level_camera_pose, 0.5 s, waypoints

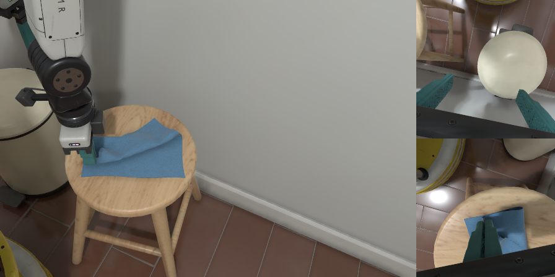R -182 641 393, 0 100 0, -13 0 99, 2. L -374 536 608, 0 100 0, -92 0 39, 110. Camera 1114, 9 81 58, 99 -11 0
R454660348500600500487500599002 L406634402500600500408500539110

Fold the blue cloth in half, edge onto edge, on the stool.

R455660348500600500487500599042
